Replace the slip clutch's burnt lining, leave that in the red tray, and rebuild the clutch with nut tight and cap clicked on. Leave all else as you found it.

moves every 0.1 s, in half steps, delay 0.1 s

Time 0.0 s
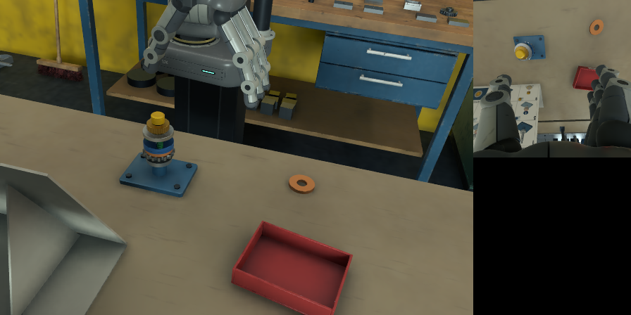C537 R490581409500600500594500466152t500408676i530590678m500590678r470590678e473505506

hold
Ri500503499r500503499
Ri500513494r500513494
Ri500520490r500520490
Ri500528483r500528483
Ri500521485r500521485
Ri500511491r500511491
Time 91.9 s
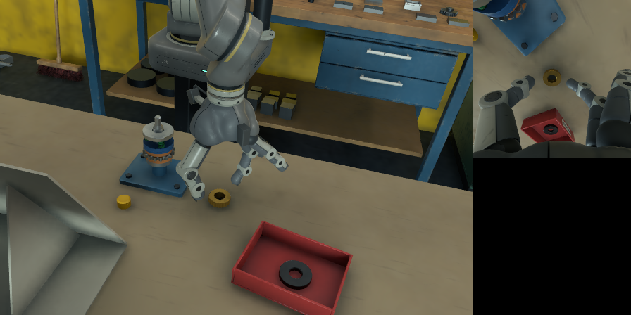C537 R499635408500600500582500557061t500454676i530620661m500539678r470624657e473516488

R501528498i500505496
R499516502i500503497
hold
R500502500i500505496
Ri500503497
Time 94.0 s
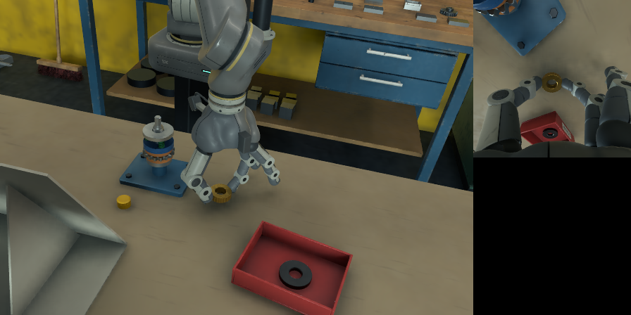C537 R499634408500600500582500557035t500469675i530602673m500528677r470603673e473514490

R464400519
R446402532i500497501
R426418544i500496501r500498501
R417436550502502501500t500520493m500470488
R417448550t500520494i500498501
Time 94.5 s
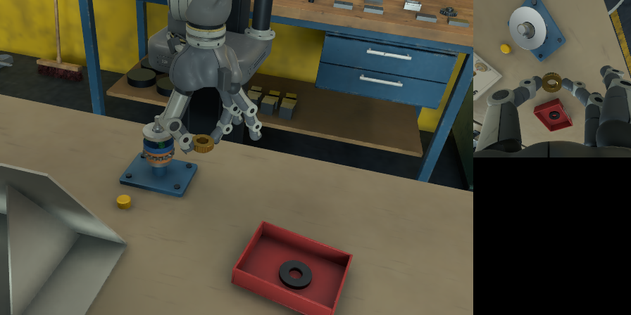C537 R485610416500600499582500557035t500469675i530595676m500528677r470596676e469504509

R426460544
R439472533
R457486520
R478504511
R491514504
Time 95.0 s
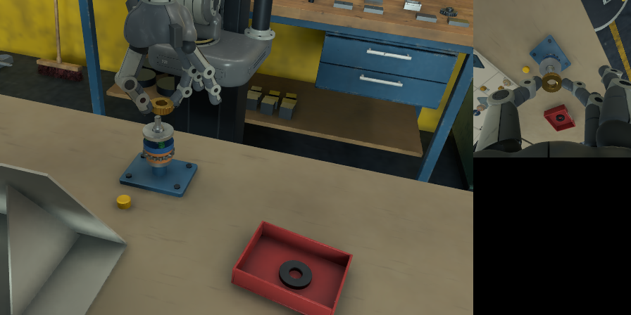C537 R469602425500600499582500557035t500469675i530594676m500528677r470595676e469500518

hold
Rt500519494m500471489
hold
hold
R500506500
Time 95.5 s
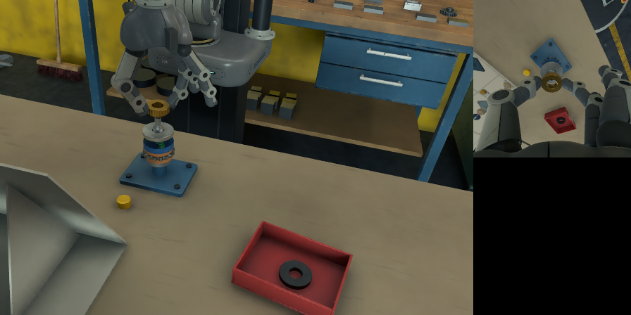C537 R468604425500600500582500557035t500469675i530594676m500528677r470595676e468501518

R500514500
R500518500
R500518500
R499518502
R499516502
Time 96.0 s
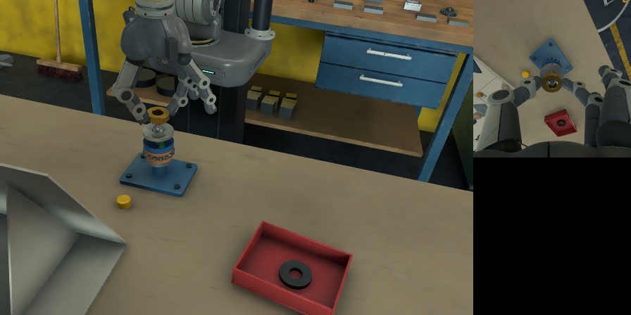C537 R468608425500600500582500557035t500469675i530594676m500528677r470595676e468501516

R500512500
R500510500
R500508500
R498506499500504500500
R498504499500524500500
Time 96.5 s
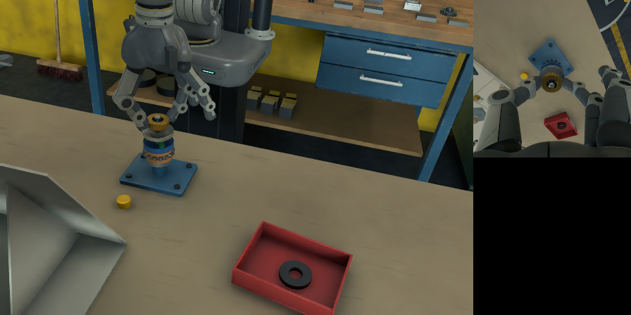C537 R468611425500600500583500556035t500469675i530594676m500528677r470595676e467502515

R499500502500548500500
R499498502500574500500
R500500500500592500500
R499500502499600502500
R497500501499600502500
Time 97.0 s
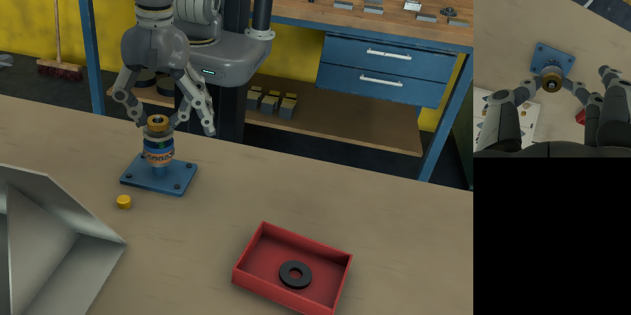C537 R469611425500600500599500487035t500469675i530594676m500528677r470595676e469501515

R497500501500598500500
R497498501500600500500
R496498503500600500500
R496500503500600500500t500518494m500472489
R496500503500600500500m500472490
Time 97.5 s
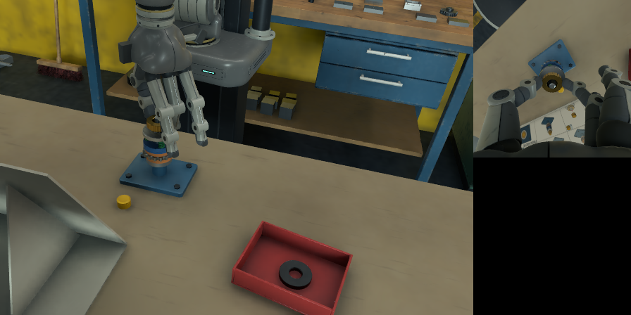C537 R469611425500600500547500412035t500470675i530594676m500529678r470595676e471501515

R496500503500600500500t500517495
R496500503502600501500
R495500502502600501500
R496500503500600500500
R495502504500600500500
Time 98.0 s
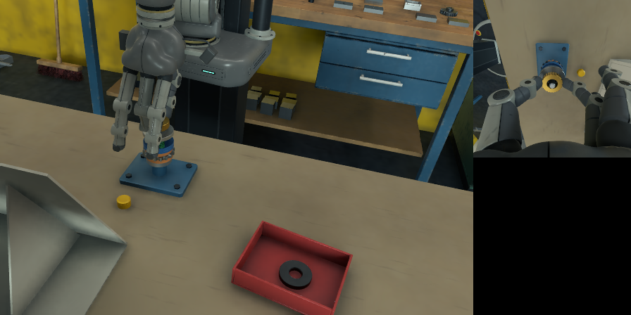C537 R469611424500600500455499411035t500470675i530594676m500529678r470595676e473501515

R495502504501600498500t500516495m500474491
R495500504501598498500
R495500504502598501500t500515495
R497500505502600501500
R496500507501600498500
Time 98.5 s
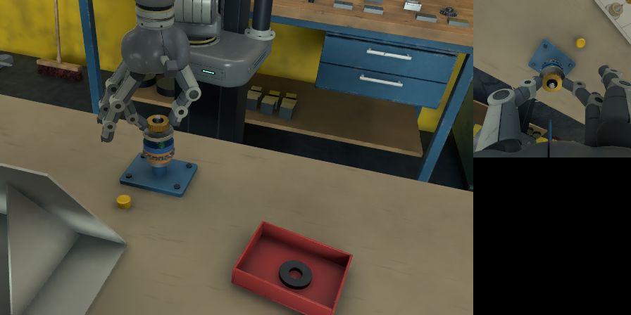C537 R469612424500600500401500485036t500469675i530594676m500528678r470595676e476501514

R498500508501600498500
R499500506500600500500
R501500507502600501500
R501498507501600498500
R502498505501600498500
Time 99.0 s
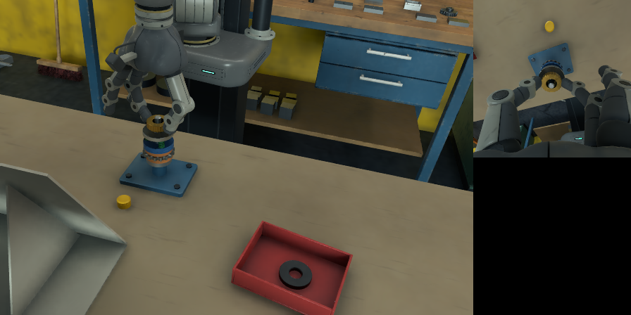C537 R468612424500600500431500573036t500468676i530594676m500527678r470595676e477501514

R502498505500598500500
R503500504500584500500
R503498504500566500500
R502498501500538500500
R502500501500514500500
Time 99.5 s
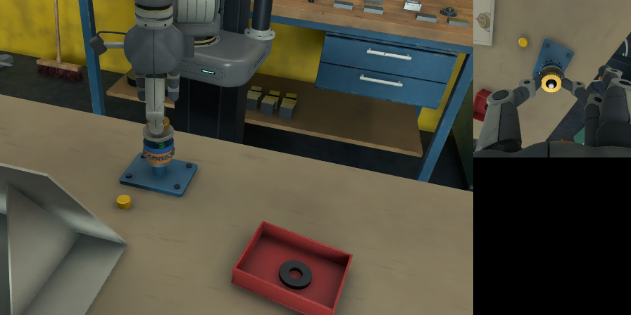C537 R468612425500600500494500600036t500468676i530594676m500527678r470595676e479501514

hold
hold
R502498501500498500500t500511497m500485495
R502498501500496500500t500502500m500497500
R504500502500496500500t500499500m500501500
R504500502500494500500t500497500m500502500
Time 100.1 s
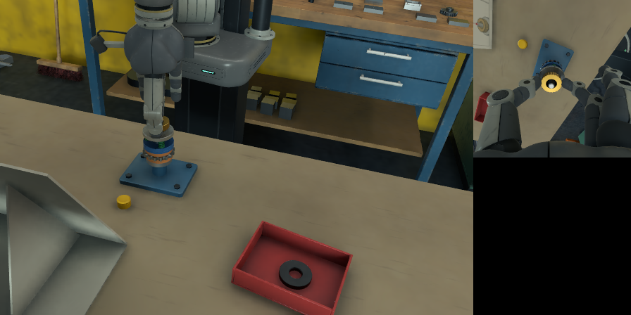C537 R468611425500600500493500600038t500467676i530594676m500528678r470595676e479501514

R503504499500486500500t500497500m500503500
R499504497500474500500t500494500i500506497m500507500r500505497
R499502497500444500500i500516491m500508500r500517491
R501500498500414500500i500520488m500506500r500520489
R500498500500402500500i500519488r500518488
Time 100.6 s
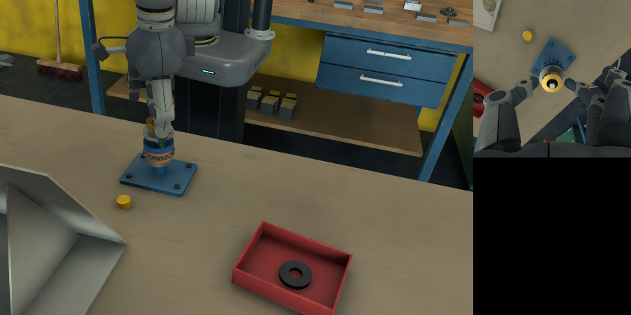C537 R469612424500600500452500588052t500461676i530608669m500537678r470610669e478502514

R500498500501400498500i500515489r500511491
R500498500501400498500r500505496
R500500500500400500500i500506495r500506495
R499500502500400500500r500504496
R499502502500400500500r500505496
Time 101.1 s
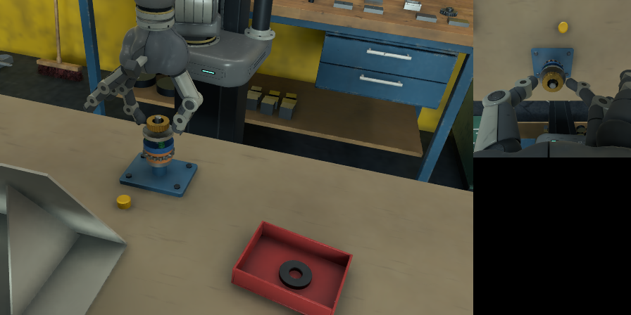C537 R469612424500600500401500511054t500460676i530624657m500537678r470618663e476502514

R498502499500400500500
R500500500500400500500r500504497
R500500500500402500500r500505496
R500500500500402500500r500504496
R500500500500400500500
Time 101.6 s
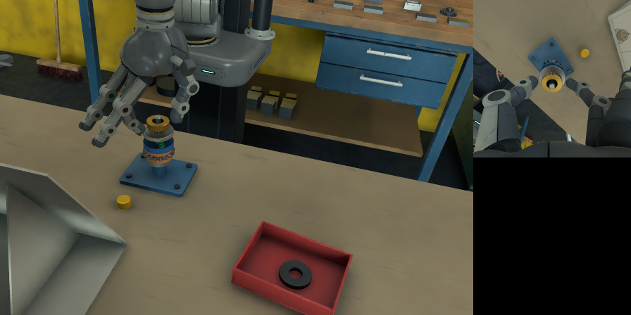C537 R469612424500600500434500425054t500460676i530624657m500537678r470622659e474501514

R500500500500400500500r500503497
R497500501500400500500r500503497
R498498499500400500500
R500498500500400500500
R500500500502400501500
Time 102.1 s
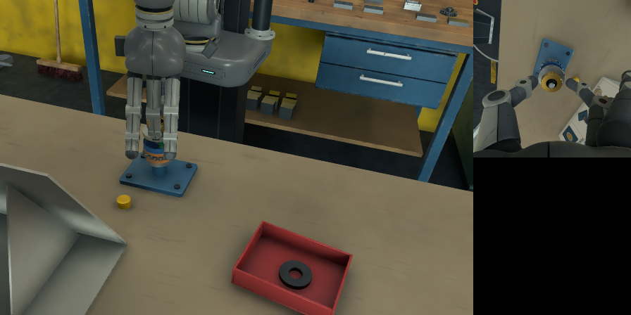C537 R469612424500600499525499403054t500460676i530624657m500537678r470621661e471501514

R500500500502402501500r500503497
R500500500500402500500
R500500500500400500500
R500500500500400500500r500503497
R500500500500400500500
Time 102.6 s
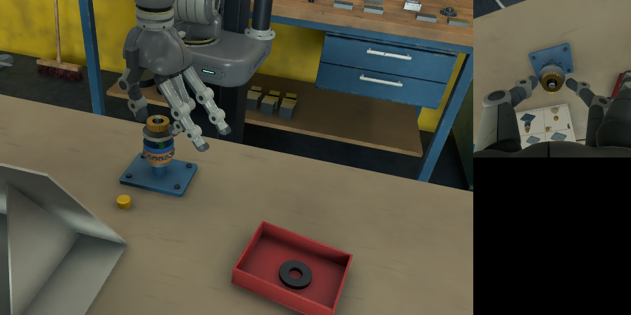C537 R469612424500600500594500465054t500460676i530624657m500537678r470619662e469502514

R499500502500402500500r500503497
R499500502500402500500r500506494
R500500500500410500500
R500500500500422500500
R500500500500450500500
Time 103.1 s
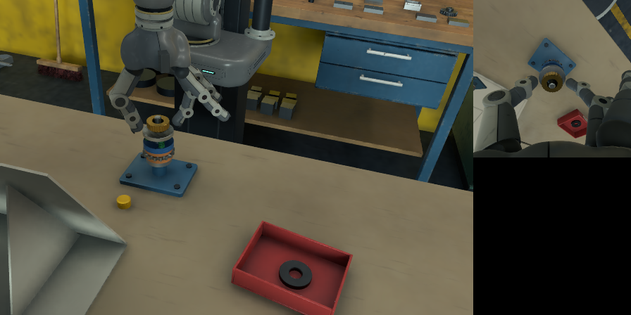C537 R469612425500600499587500550054t500460676i530624657m500537678r470619662e467502514

hold
hold
hold
Rt500507500m500493500
R502498501t500503499m500496499
Rt500513497i500496504m500482495r500503497
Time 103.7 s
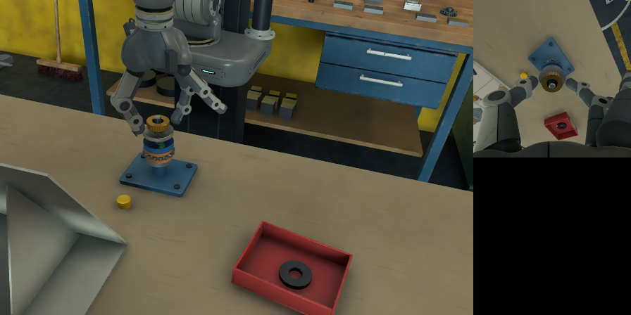C537 R469612425500600500582500557048t500463676i530624657m500534678r470619662e466502514

Rt500505500i500501500m500495500r500506495
hold
Rt500508498i500499500m500488497r500505496
Rt500519494i500496503m500470488r500498502
R500500500500504500500t500527489i500493506m500459480r500492506
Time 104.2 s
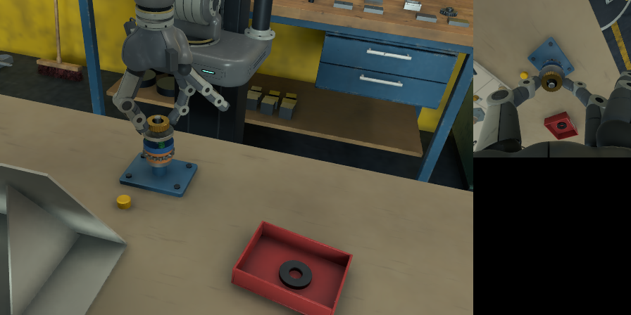C537 R469612425500600500582500557037t500468675i530621660m500528677r470623658e466502514

R498498499500524500500t500525490i500493505m500462482r500492507
R498498499500548500500t500527491i500495504m500461483r500492506
R498498499500574500500t500525491i500495503r500492506
R498498499500592500500i500494504m500462483r500492505
R500498500500598500500t500524492m500463484r500492505
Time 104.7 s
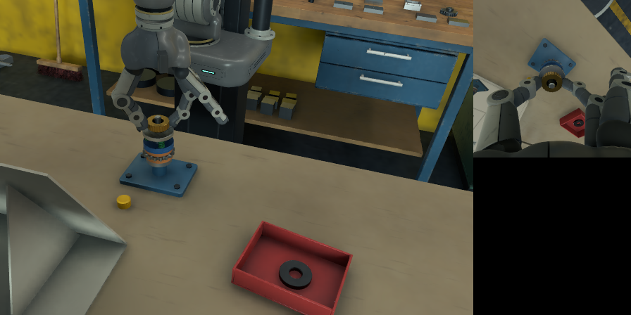C537 R469612425500600500599500516035t500469675i530610669m500528677r470611668e468502514

R500496500500600500500t500523492i500494504m500464485r500494504
R500496500500600500500r500493504
R498498499500600500500t500523492r500495502
R500498500500598500500
R500498500500598500500t500522493m500465486r500497501
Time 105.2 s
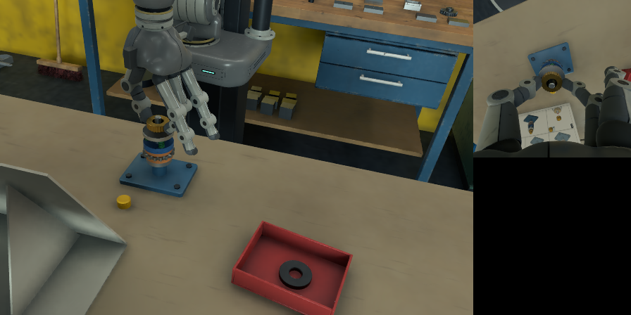C537 R469612424500600500570500428035t500469675i530604673m500527677r470600674e470502514

R499498502500600500500i500501499m500466486r500495502
R499498502500600500500r500495502
R500498500502600501500t500521493i500500499m500467487
R502496501500598500500i500497501m500468487r500498501
R501496503500598500500t500520493i500496502
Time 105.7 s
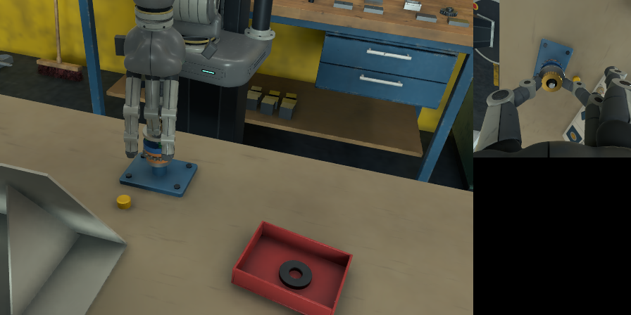C537 R469612424500600500482500402035t500469675i530603673m500527677r470595676e472501514

R501496503500600500500i500494503m500469487
R502496501500600500500t500520494
R502496501500598500500i500496502m500469488
R502496501500598500500i500497501
R502496501500600500500t500519494
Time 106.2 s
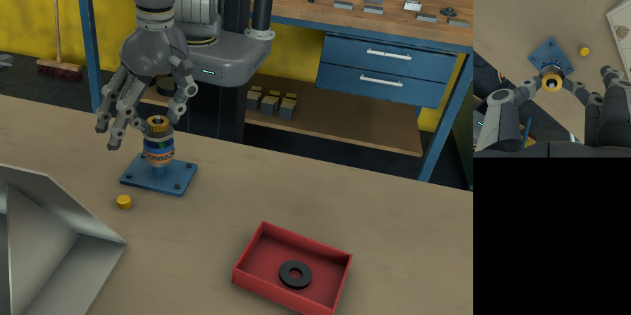C537 R469612424500600500409500458035t500469675i530597676m500528677r470594676e475501514

R502498501500600500500m500470488
R502498501500598500500
R500496500498598499500t500517494m500472489
R500496500498600499500
R500498500500600500500t500517495
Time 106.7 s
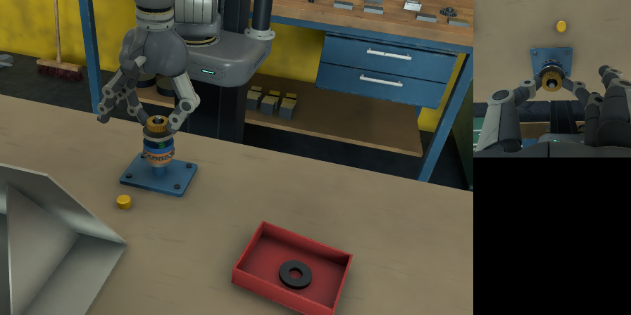C537 R469612424500600500413500550035t500469675i530595676m500528677r470594676e477501514

R503498499500600500500
R502496501500598500500
R502496501500584500500e515502501
R502498501500566500500
R502496501500538500500
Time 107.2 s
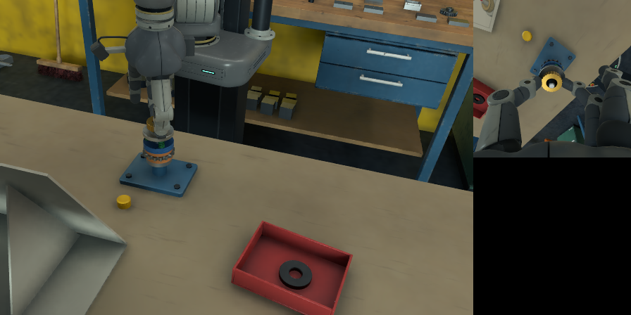C537 R469612424500600500483500599036t500469676i530595676m500528677r470594676e480502514

R500496500500514500500
hold
hold
hold
R500498500500498500500t500514496m500477492
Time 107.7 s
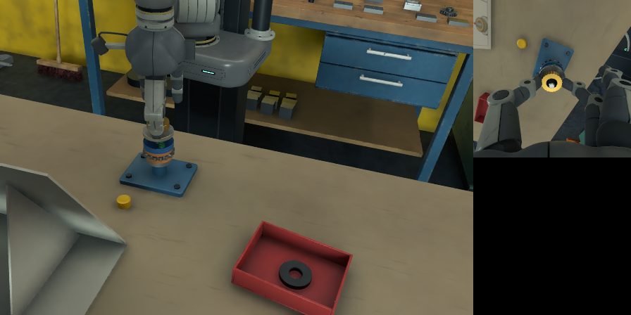C537 R469612424500600500494500600036t500469676i530595676m500528677r470594676e480502514

R500498500500496500500t500506498m500490497
R500496500500496500500t500499500m500501500
R500498500500494500500t500498500m500502500
R497500501500488500500t500497500m500502500
R497502501500476500500t500496500m500503500
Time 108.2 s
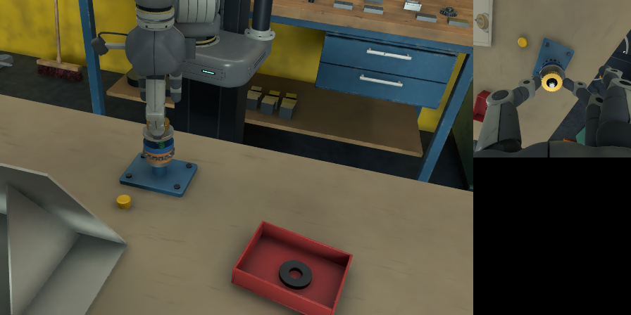C537 R468612424500600500488500599041t500466676i530595676m500531678r470594676e480502514

R499502502500444500500t500493500i500512494m500507500r500513494
R502500501500414500500t500495500i500517491r500520489
R500500500500402500500i500517490r500519489
R498500499500400500500i500516489r500514490
R498500499500400500500i500514490r500511491
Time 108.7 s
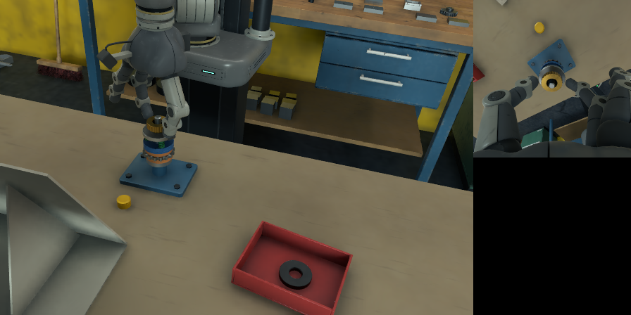C537 R468612424500600500423500563053t500461676i530614665m500537678r470616665e478502514

R500500500501400498500i500510492r500508493
R502500501501400498500r500506495
R500500500500400500500i500502498
R499498502500400500500i500504496
R499498502500400500500
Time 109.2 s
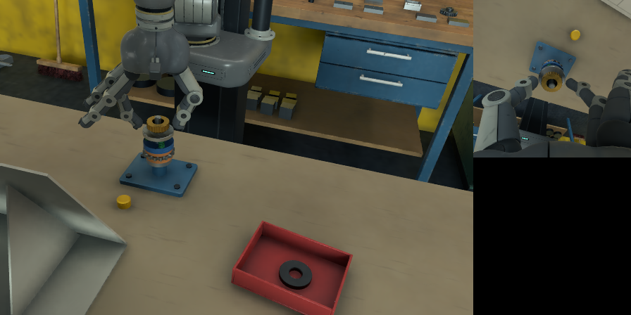C537 R469612424500600500404500472053t500461676i530621660m500537678r470625657e475502514

R500500500500400500500
R500500500500402500500i500503497
R500500500500402500500
R500500500501402498500
R499500502501404498500i500503497
